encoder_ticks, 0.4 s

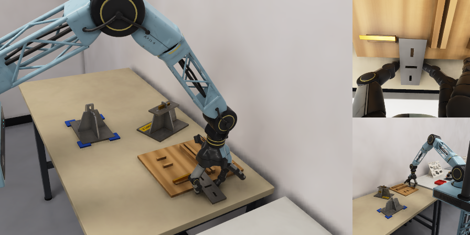R joints 18 54 13 90 -13 37 -7, 785 -102 844, 0 5 -100, 99 13 1, 57, tips 0 -42 176, 30 124 157, 0 38 178, -30 125 157. Torso joints 561. Camera 269 -901 1614, 37 79 -48, 92 -39 6
2253,2663,2198,3077,1898,2473,1971,57,0,-42,176,30,124,157,0,38,178,-30,125,157,561

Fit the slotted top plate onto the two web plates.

2256,2664,2200,3080,1898,2464,1968,37,0,-22,171,30,117,164,0,7,169,-30,114,165,561
